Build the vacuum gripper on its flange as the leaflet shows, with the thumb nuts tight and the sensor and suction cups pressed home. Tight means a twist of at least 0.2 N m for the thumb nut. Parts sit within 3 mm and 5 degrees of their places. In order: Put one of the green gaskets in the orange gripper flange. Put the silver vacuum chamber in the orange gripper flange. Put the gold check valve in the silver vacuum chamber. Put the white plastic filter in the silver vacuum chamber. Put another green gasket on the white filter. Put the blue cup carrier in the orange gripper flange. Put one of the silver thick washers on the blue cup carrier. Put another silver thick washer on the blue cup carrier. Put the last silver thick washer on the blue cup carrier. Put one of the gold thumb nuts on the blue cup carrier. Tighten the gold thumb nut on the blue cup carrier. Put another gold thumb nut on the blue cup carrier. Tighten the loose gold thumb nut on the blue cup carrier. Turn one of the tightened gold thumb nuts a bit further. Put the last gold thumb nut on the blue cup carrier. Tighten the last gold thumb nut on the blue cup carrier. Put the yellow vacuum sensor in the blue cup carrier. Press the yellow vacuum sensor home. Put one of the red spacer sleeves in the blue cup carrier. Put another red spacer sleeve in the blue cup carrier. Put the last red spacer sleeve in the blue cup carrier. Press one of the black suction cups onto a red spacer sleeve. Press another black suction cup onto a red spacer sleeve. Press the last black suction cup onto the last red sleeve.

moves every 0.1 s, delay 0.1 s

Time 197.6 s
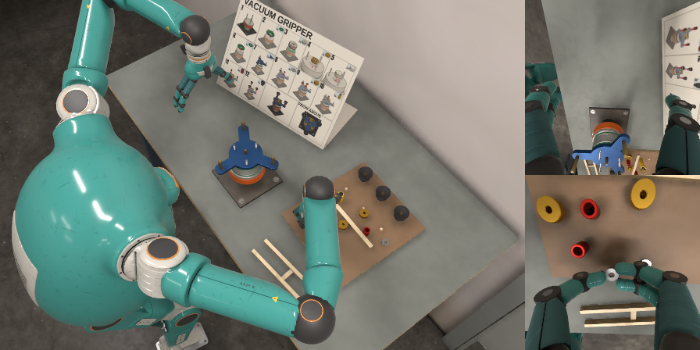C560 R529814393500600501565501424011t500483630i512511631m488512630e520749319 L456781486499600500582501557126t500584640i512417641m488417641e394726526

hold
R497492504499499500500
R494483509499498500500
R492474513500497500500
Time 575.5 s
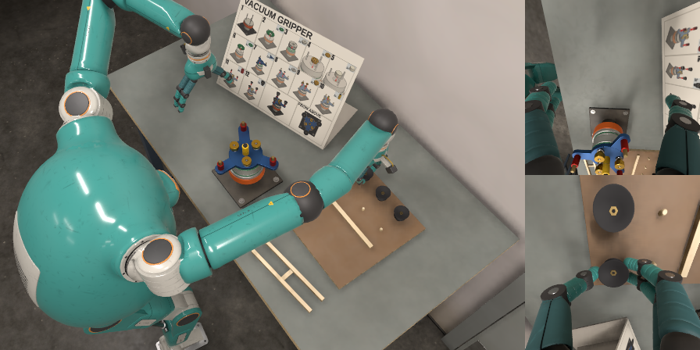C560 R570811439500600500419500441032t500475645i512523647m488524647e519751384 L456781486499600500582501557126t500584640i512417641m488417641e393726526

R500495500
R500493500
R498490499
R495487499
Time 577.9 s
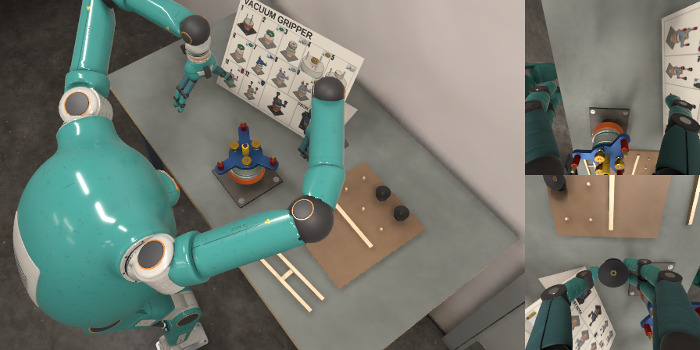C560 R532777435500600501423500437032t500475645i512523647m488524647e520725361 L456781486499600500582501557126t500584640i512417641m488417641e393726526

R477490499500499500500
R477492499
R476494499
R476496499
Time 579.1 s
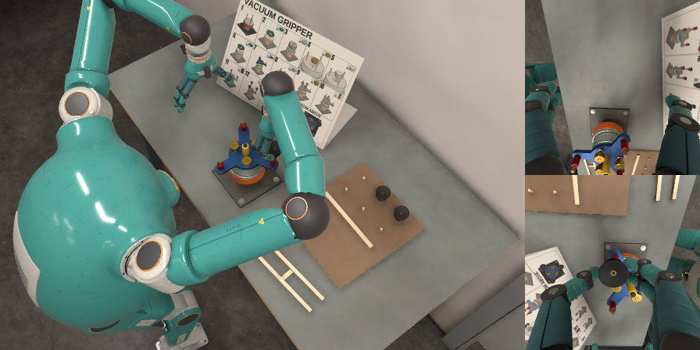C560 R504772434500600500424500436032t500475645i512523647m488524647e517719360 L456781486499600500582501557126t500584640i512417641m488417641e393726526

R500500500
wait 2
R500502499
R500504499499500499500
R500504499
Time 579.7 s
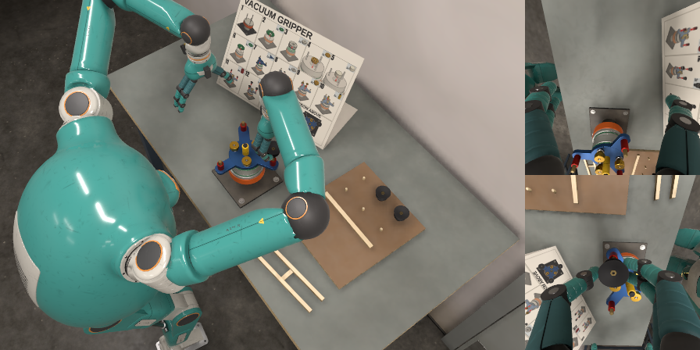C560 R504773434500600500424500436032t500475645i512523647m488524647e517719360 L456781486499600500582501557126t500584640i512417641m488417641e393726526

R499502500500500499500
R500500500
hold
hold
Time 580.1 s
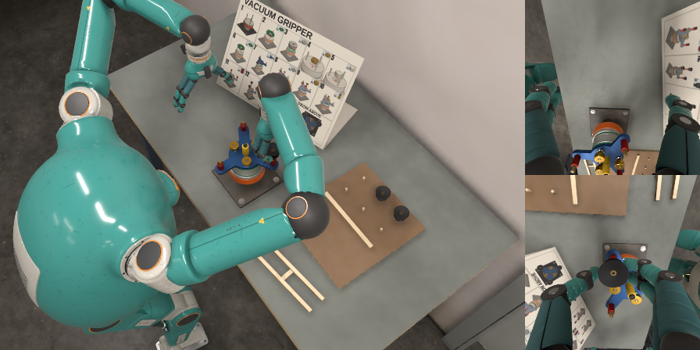C560 R504774434501600500424501436032t500475645i512523647m488524647e517719360 L456781486499600500582501557126t500584640i512417641m488417641e393726526

R500500500
hold
R500502500
hold
R500503500
R500503500
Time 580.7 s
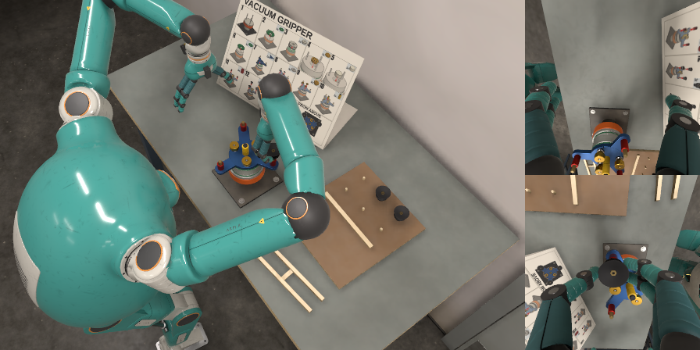C560 R504774434501600500424501436032t500475645i512523647m488524647e517719360 L456781486499600500582501557126t500584640i512417641m488417641e393726526

R500503500
R500503500
R500503500
R500503500
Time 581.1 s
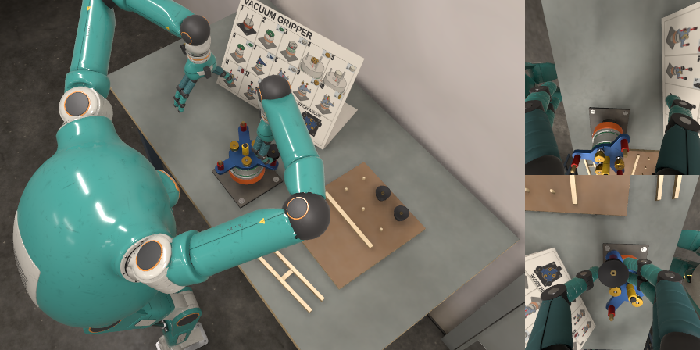C560 R504776434501600500423501436032t500475645i512523647m488524647e518720360 L456781486499600500582501557126t500584640i512417641m488417641e393726526

R500503500
R499503500t500505499i500495499m500495499
R499502500
R500501500
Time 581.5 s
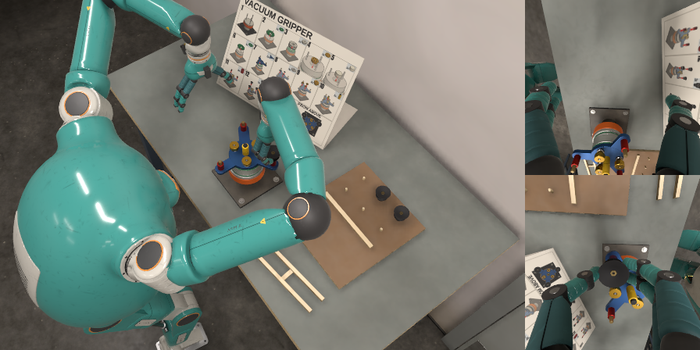C560 R504777434501600500423501436029t500476645i512522646m488523646e518720360 L456781486499600500582501557126t500584640i512417641m488417641e393726526

R500501500
hold
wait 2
Rt500511497i500492498m500492498
Rt500517494i500487496m500487496
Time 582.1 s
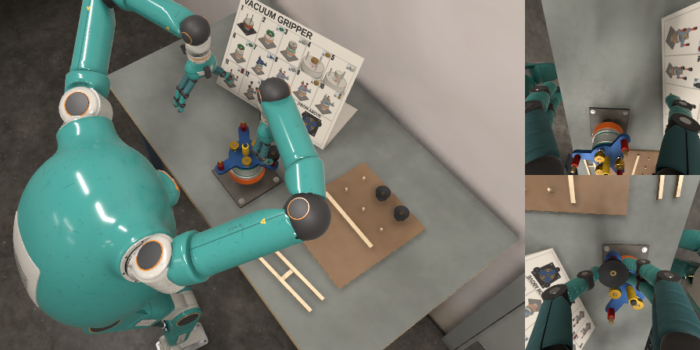C560 R504777434501600500423501436028t500476645i512521646m488523646e518720360 L456781486499600500582501557126t500584640i512417641m488417641e393726526

Rt500519493i500486495m500485495
Ri500485495m500485495
R500501500t500516494i500487495m500485495
R500502500
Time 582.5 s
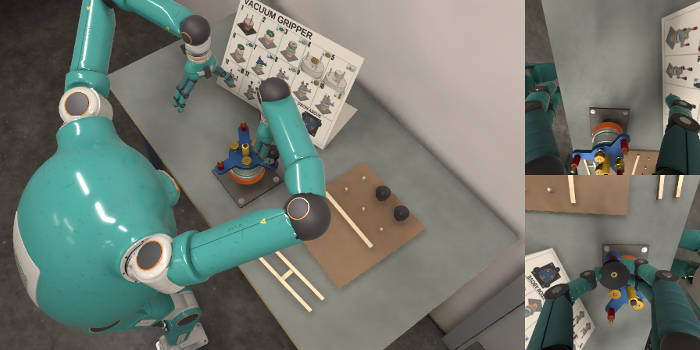C560 R504777434501600500424501436021t500481644i512518645m488520646e518720360 L456781486499600500582501557126t500584640i512417641m488417641e393726526

R500503500i500488496m500486496
R500504500
R500504500
R500504500
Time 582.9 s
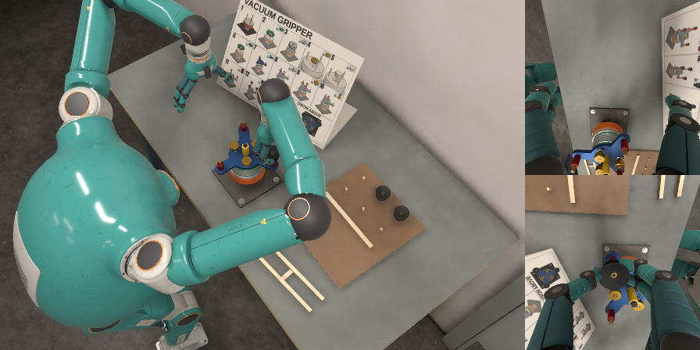C560 R504778434501600500423501436020t500481644i512517645m488519646e518721360 L456781486499600500582501557126t500584640i512417641m488417641e393726526

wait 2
R499502500t500513495i500491497m500490497
R499500500t500511496i500493498m500491497
R499499500t500510497i500494499m500492498
R499498500t500509497i500495499m500493498
Rt500508498m500494499
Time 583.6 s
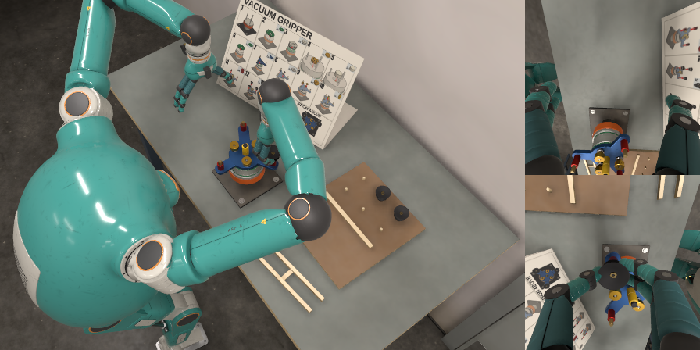C560 R504778434501600500423501436021t500480644i512517645m488519646e518721360 L456781486499600500582501557126t500584640i512417641m488417641e393726526

R499498500i500496499
hold
R500498500t500508497m500495498
hold
Ri500496499
Rt500506498i500497499m500496499
R499499500t500502500i500499500m500498500
R499500500t500499500i500501500m500501500
Rt500498500i500502500m500502500
R500500500t500497500i500504500m500504500
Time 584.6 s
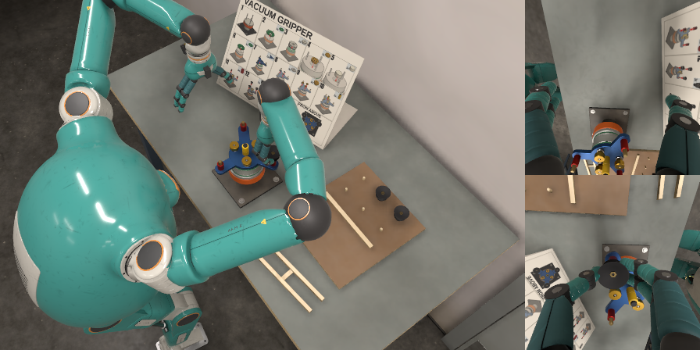C560 R504778434501600500423501436024t500478646i512519646m488520647e518721360 L456781486499600500582501557126t500584640i512417641m488417641e393726526

R500497500t500496500i500504500m500505500
R500494500t500488500i500513500m500512500
R500490500i500512500
R502486499i500510500m500508500
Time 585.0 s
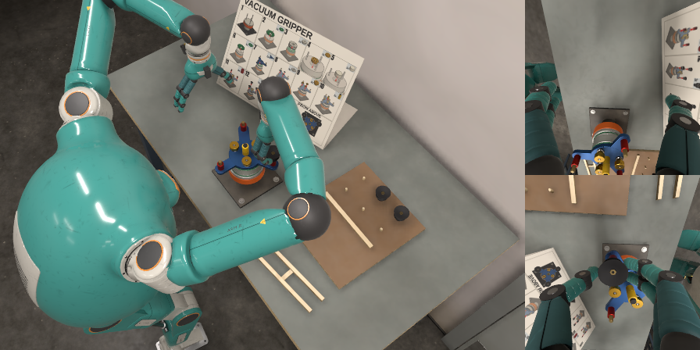C560 R504777434501600500424501436035t500473646i512524646m488526647e518720360 L456781486499600500582501557126t500584640i512417641m488417641e393726526

R511483498
R522483498
R533491496500501501500
R540501495
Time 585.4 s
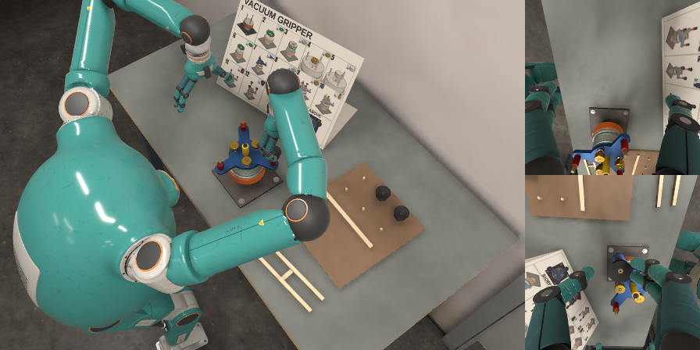C560 R508770433501600500424501436051t500465646i512533646m488533647e517719359 L456781486499600500582501557126t500584640i512417641m488417641e393726526

R543507495500501500500
R542509495500501500500
R541512495500501500500
R540515495500501500500
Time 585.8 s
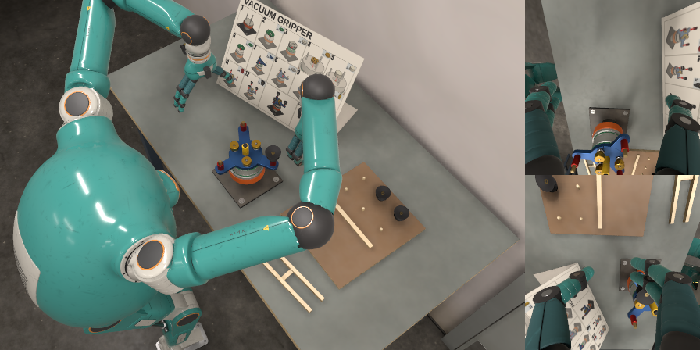C560 R526772431499600500423500437052t500465646i512533646m488533647e520723357 L456781486499600500582501557126t500584640i512417641m488417641e393726526

R539516495500502499500
R538517495
R539517496
R540517496500501500500
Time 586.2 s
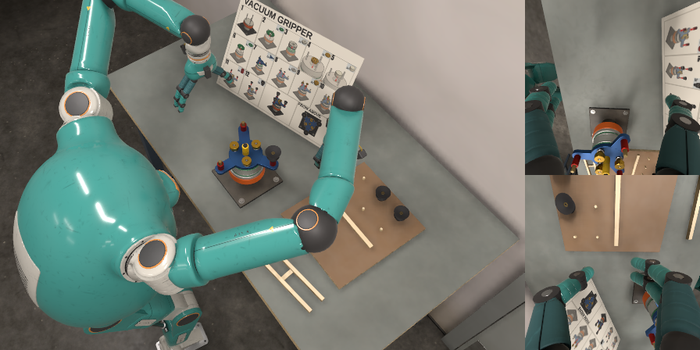C560 R545779428499600500421499438052t500465646i512533646m488534647e522728358 L456781486499600500582501557126t500584640i512417641m488417641e393726526

R540517496e501510511
R539517496500501499500
R539516497501501499500
R538518496500501499500
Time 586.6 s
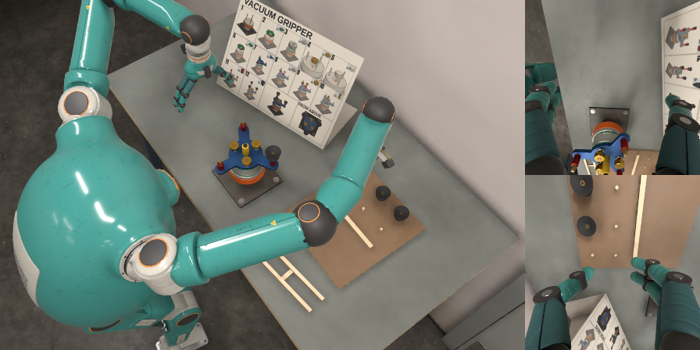C560 R563786427499600500420499440052t500465646i512533646m488534647e523733363 L456781486499600500582501557126t500584640i512417641m488417641e393726526

R537518496500501499500
R534520496500501499500
R524528495
R515535496500501499500
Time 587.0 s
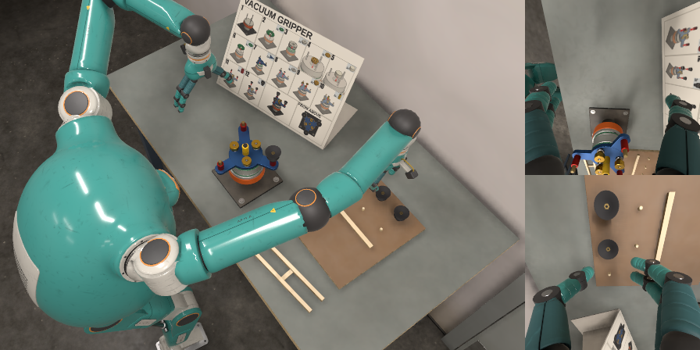C560 R578795425499600500420500441052t500465646i512533646m488534647e521741374 L456781486499600500582501557126t500584640i512417641m488417641e393726526

R507529497
R503516499
R501505500
hold
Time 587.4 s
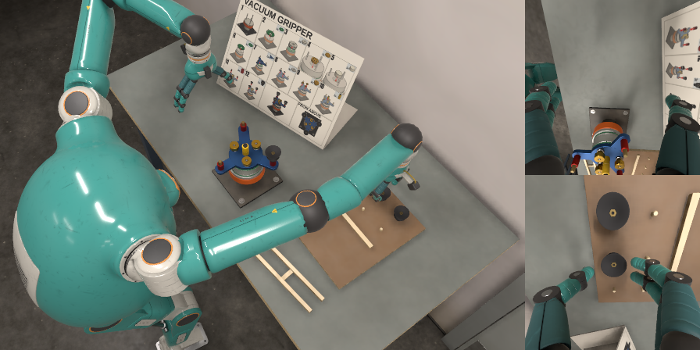C560 R580805423500600500419500441052t500465646i512533646m488534647e522748377 L456781486499600500582501557126t500584640i512417641m488417641e393726526

hold
R500505500
R499509500
R500511500
R500509500
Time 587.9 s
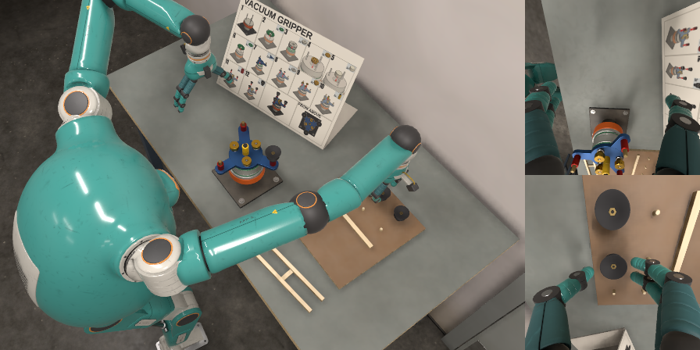C560 R580807423500600500419500441052t500465646i512533646m488534647e522749376 L456781486499600500582501557126t500584640i512417641m488417641e393726526

R500508500
R500506500
R500504500
hold
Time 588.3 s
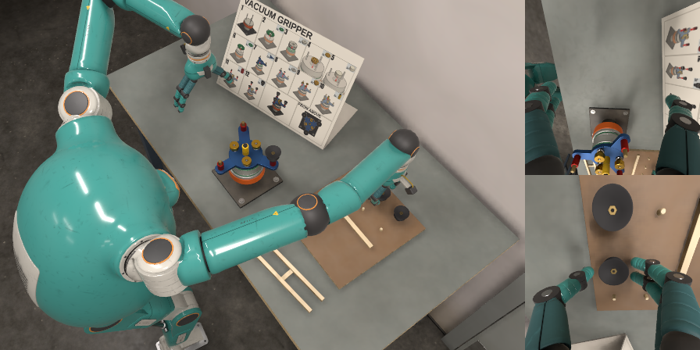C560 R580811423500600500419500441052t500465646i512533646m488534647e522751376 L456781486499600500582501557126t500584640i512417641m488417641e393726526

hold
hold
Rt500505500i500495500m500495500
hold
Rt500505500m500495500
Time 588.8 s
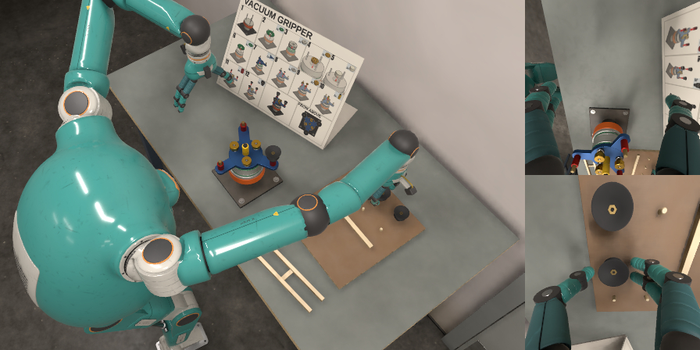C560 R580811423500600500419500441050t500465646i512533646m488533647e522751376 L456781486499600500582501557126t500584640i512417641m488417641e393726526

Rt500505500i500495500m500495500
Rt500505500i500495500m500495500
Rt500505500m500495500
Rt500505500i500495500m500495500
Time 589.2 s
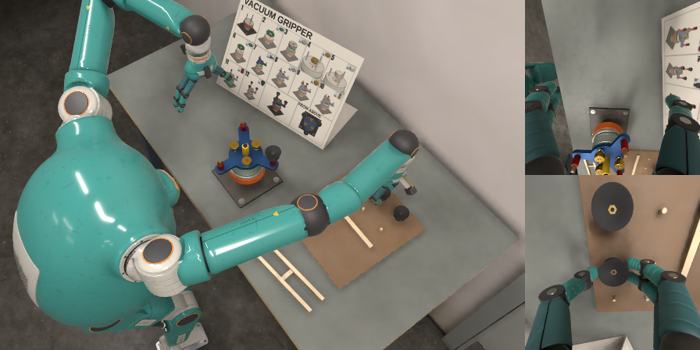C560 R580811423500600500419500441036t500473646i512526646m488526647e522751376 L456781486499600500582501557126t500584640i512417641m488417641e393726526

Rt500505500i500495500m500495500
Rt500501500i500499500m500499500
Rt500504498i500498499m500497499
Rt500508497i500496498m500495498
hold
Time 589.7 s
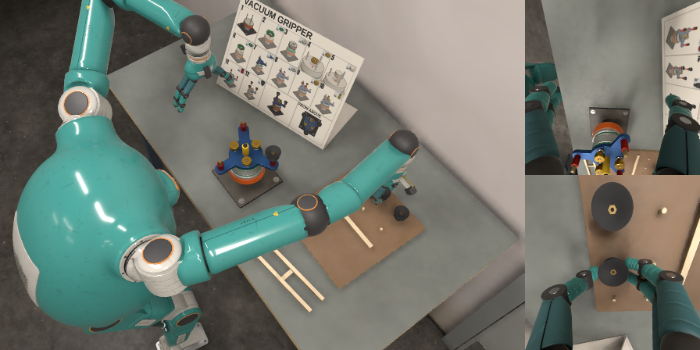C560 R580811423500600500419500441033t500475646i512524647m488524647e522751376 L456781486499600500582501557126t500584640i512417641m488417641e393726526

Ri500495499m500494498
hold
hold
hold
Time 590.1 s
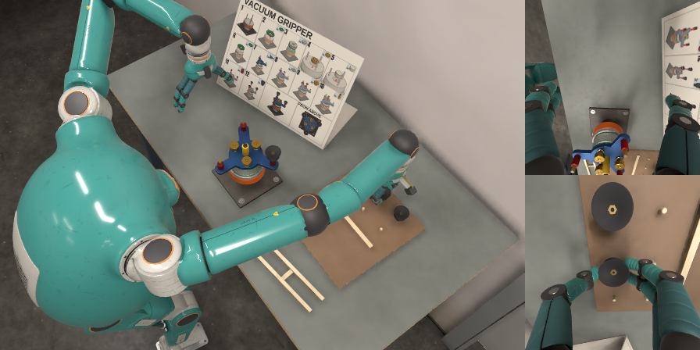C560 R580811423500600500419500441031t500475645i512524646m488524646e522751376 L456781486499600500582501557126t500584640i512417641m488417641e393726526

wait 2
R500498500
R500497500
R500494500
R500491500
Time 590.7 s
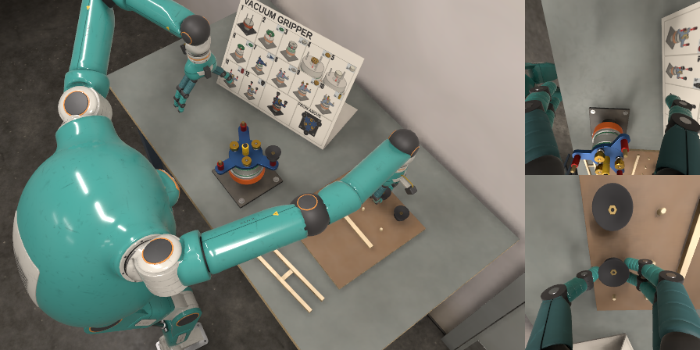C560 R580810423500600500419500441031t500475645i512524646m488524646e522751376 L456781486499600500582501557126t500584640i512417641m488417641e393726526

R498487499
R494485498
R489481497
R484479497
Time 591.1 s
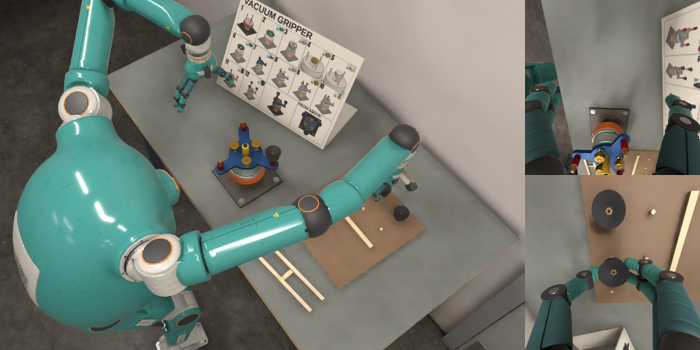C560 R578805423500600500419500441031t500475645i512524646m488524646e523747374 L456781486499600500582501557126t500584640i512417641m488417641e393726526

R479481496500499500500
R476485496
R473488496500499501500
R472490496500499501500
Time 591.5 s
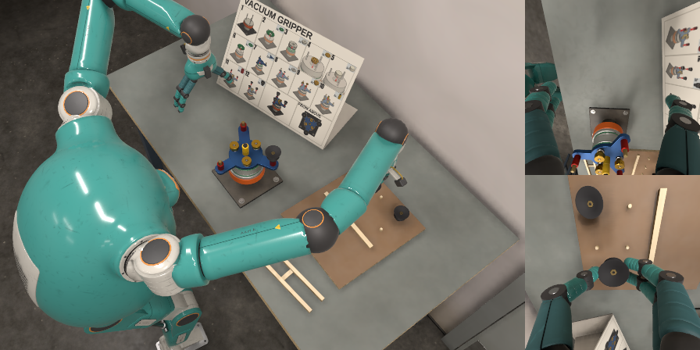C560 R569797421501600500420501440031t500475645i512524646m488524646e524741362 L456781486499600499582501557126t500584640i512417641m488417641e393726526

R472490496500499501500
R473490496500499501500
R473491496500499501500
R473491496
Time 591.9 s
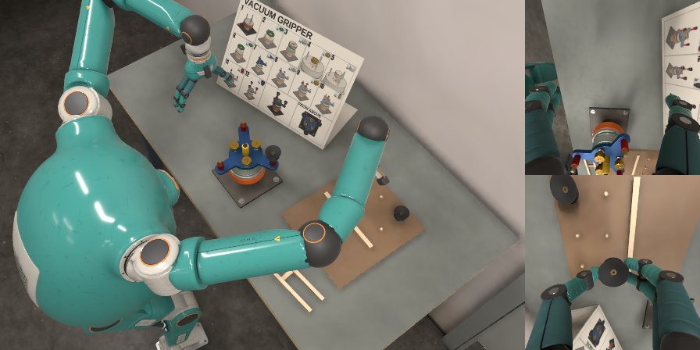C560 R557793420500600500421500439031t500475645i512524646m488524646e524736353 L456781486499600499582501557126t500584640i512417641m488417641e393726526

R473490496500498500500e497488486
R473490496
R472490496500499501500
R472490496500499501500
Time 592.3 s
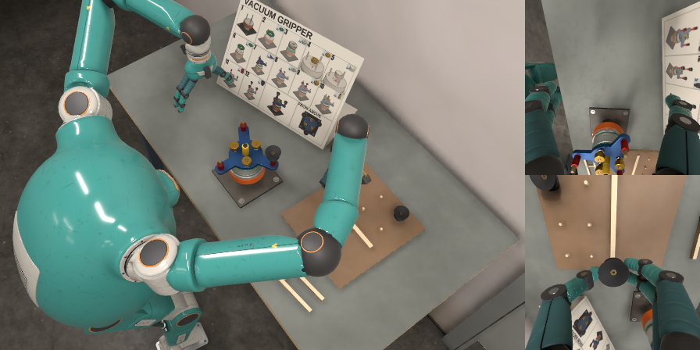C560 R545789418500600501422501438031t500475645i512524646m488524646e523732347 L456781486499600500582501557126t500584640i512417641m488417641e393726526

R473490496
R472491496500499501500
R472490496500499501500
R472490496500499500500
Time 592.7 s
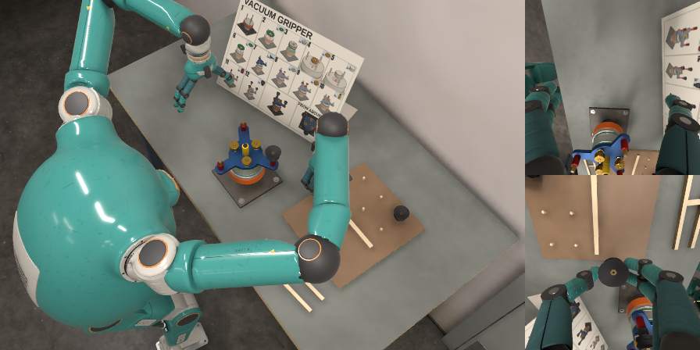C560 R533785416500600501423500437031t500475645i512524646m488523646e522729342 L456781486499600500582501557126t500584640i512417641m488417641e393726526

R473490495499499500500
R473490495499499501500
R473490496500499501500
R473490497500499500500
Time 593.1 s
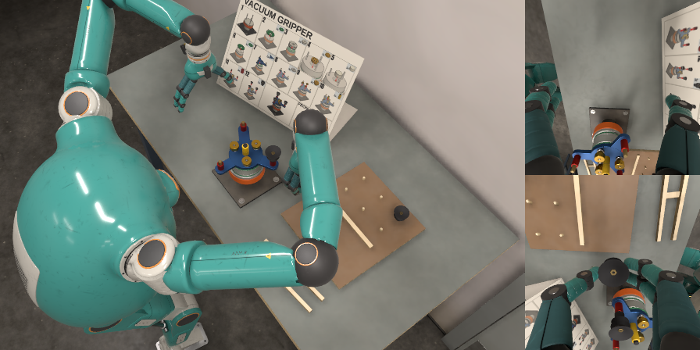C560 R523781415500600500424500436031t500475645i512524646m488523646e521726340 L456781486499600500582501557126t500584640i512417641m488417641e393726526

R473490497500499500500e495489498
R473490496500498500500
R472490496
R472490497500499501500
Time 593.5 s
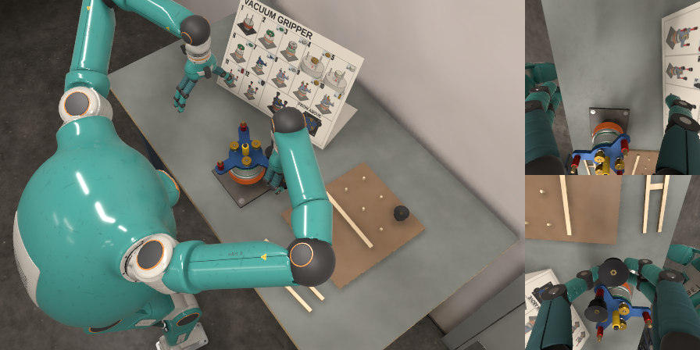C560 R509776413500600500425501434031t500475645i512524646m488523646e519722339 L456781486499600500582501557126t500584640i512417641m488417641e393726526

R472492501500499501500
R473494504
R473495509
R473496512
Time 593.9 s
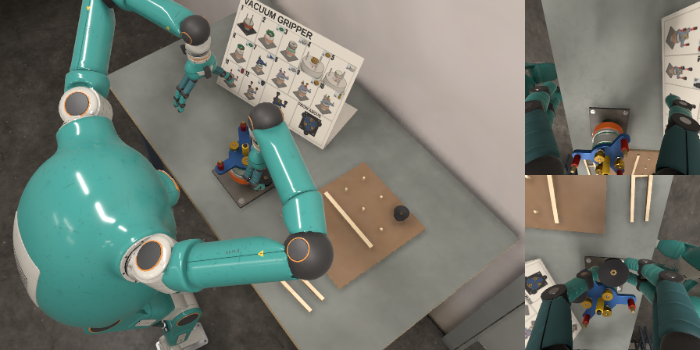C560 R497773414500600501426500433031t500475645i512524646m488523646e518719341 L456781486499600500582501557126t500584640i512417641m488417641e393726526

R475498514
R476498515
R475499516
R474498516e493490524
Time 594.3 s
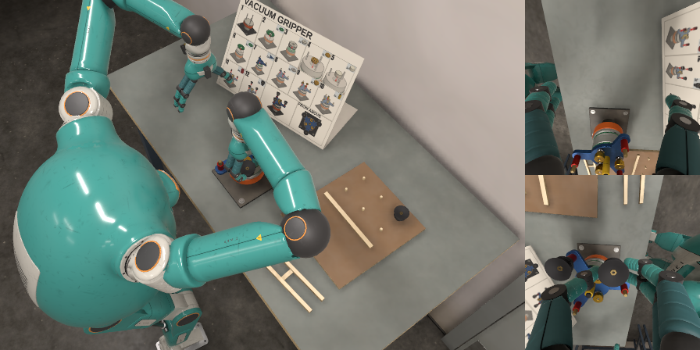C560 R486772420500600500426500433031t500475645i512524646m488523646e517716350 L456781486499600500582501557126t500584640i512417641m488417641e393726526

R474498516
R475499516
R477501514
R480502513
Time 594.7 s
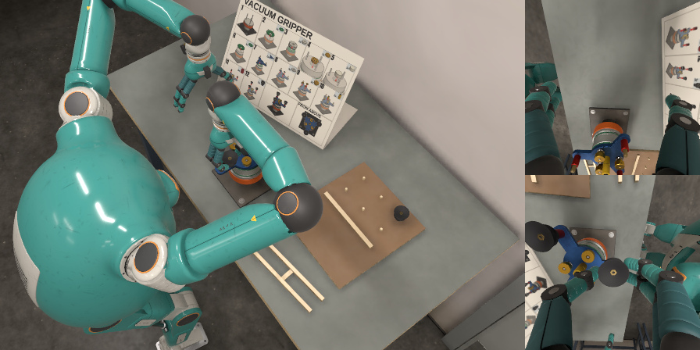C560 R475771427500600500426500433031t500475645i512524646m488523646e514712361 L456781486499600500582501557126t500584640i512417641m488417641e393726526

R485503510
R490504506
R495503503
hold
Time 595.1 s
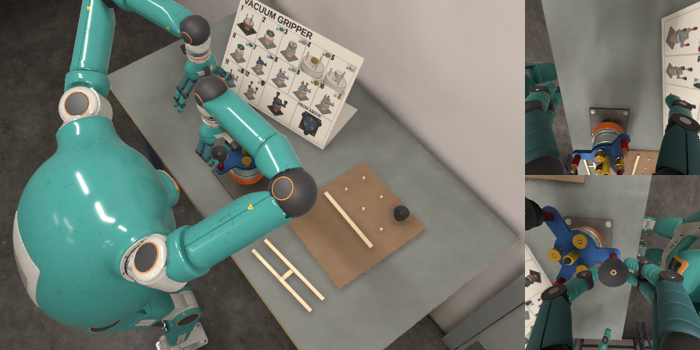C560 R469773431500600500426500433031t500475645i512524646m488523646e511711368 L456781486499600500582501557126t500584640i512417641m488417641e393726526

hold
hold
R500502499
R500504499
R500504500
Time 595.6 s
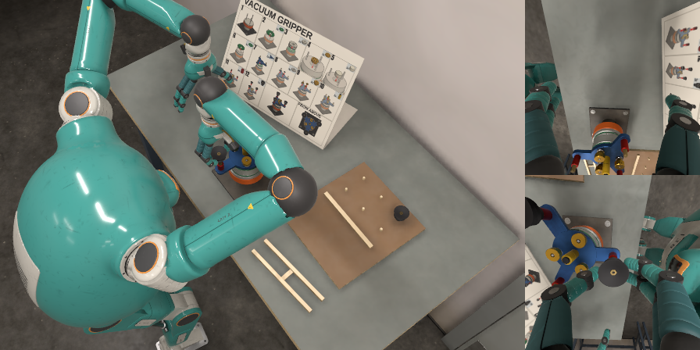C560 R469773431500600500426500433031t500475645i512524646m488523646e511711368 L456781486499600500582501557126t500584640i512417641m488417641e393726526

R500503500
R500502500
R501502500
R501502500
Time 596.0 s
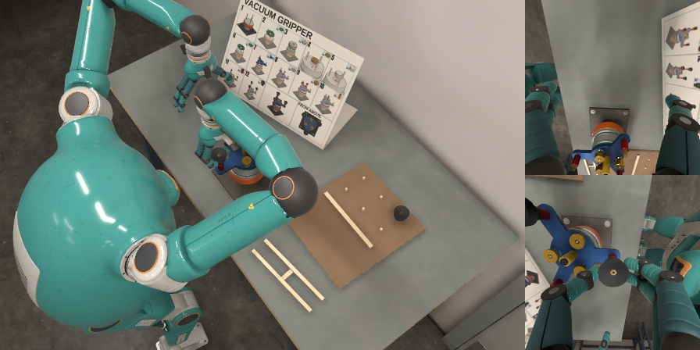C560 R469774431500600500426500433031t500475645i512524646m488523646e512712369 L456781486499600500582501557126t500584640i512417641m488417641e393726526

R500503500
R500503500
R500503500
R500502500i500496499
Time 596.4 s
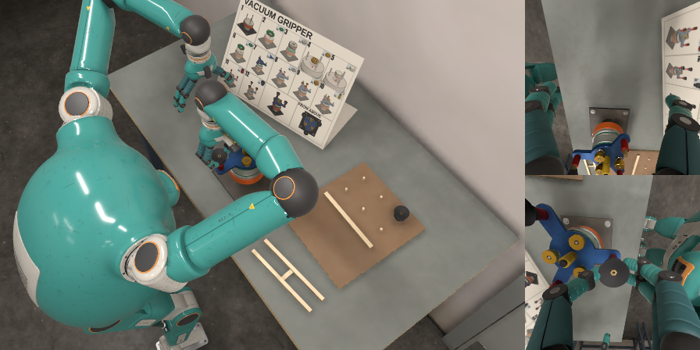C560 R470775431500600500426500433026t500478644i512522646m488521646e512712369 L456781486499600500582501557126t500584640i512417641m488417641e393726526

R500502500
R500502500
hold
hold
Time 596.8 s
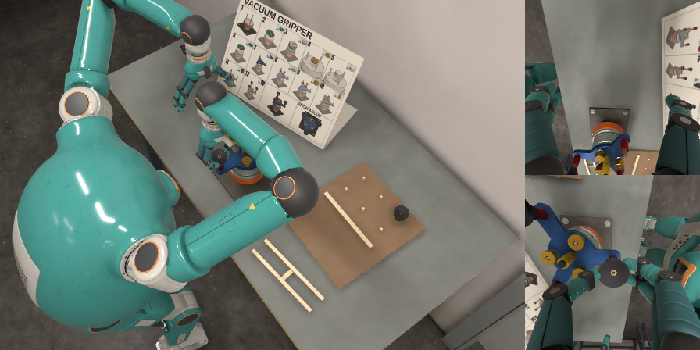C560 R470776431500600501426500433026t500479644i512522646m488521646e512713369 L456781486499600500582501557126t500584640i512417641m488417641e393726526

hold
R499500500
R499501501
R499502501
R500502500m500497500
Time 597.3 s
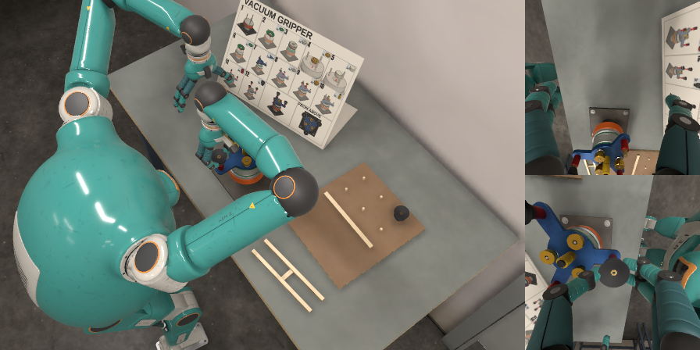C560 R469777431500600500426500433025t500479644i512521646m488520646e512713369 L456781486499600500582501557126t500584640i512417641m488417641e393726526

R500502500t500504500
R500502500
Rm500497499
Rt500505498i500496499m500496499
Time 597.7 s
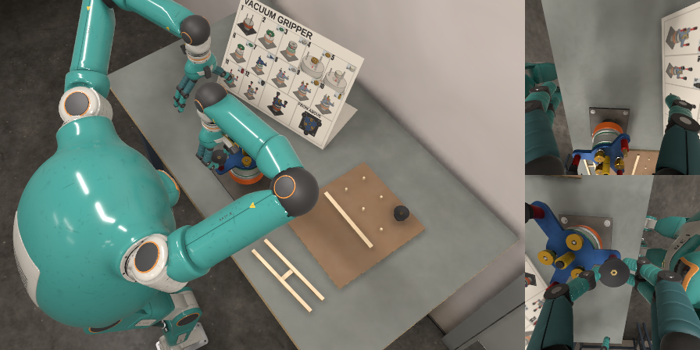C560 R469778431500600500426500433024t500479645i512521646m488520646e512713370 L456781486499600500582501557126t500584640i512417641m488417641e393726526

Rt500505498m500496499
hold
Rt500507498i500494499m500494499
R501500500t500513495i500490497m500490497
R501500501t500517493i500486496m500486495
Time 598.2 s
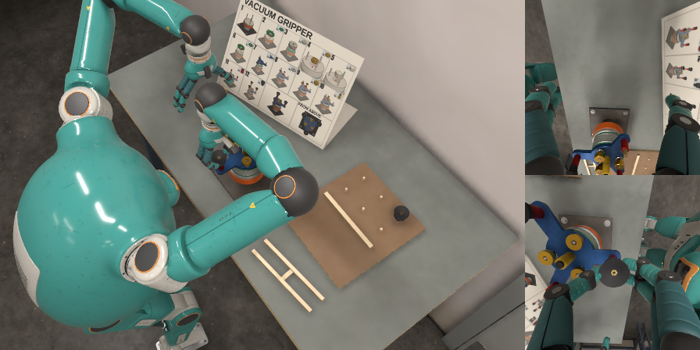C560 R469778431500600500426500433023t500480645i512521646m488520646e512713370 L456781486499600500582501557126t500584640i512417641m488417641e393726526

Rt500517493
R501501500
R501502500i500486496
R500503500
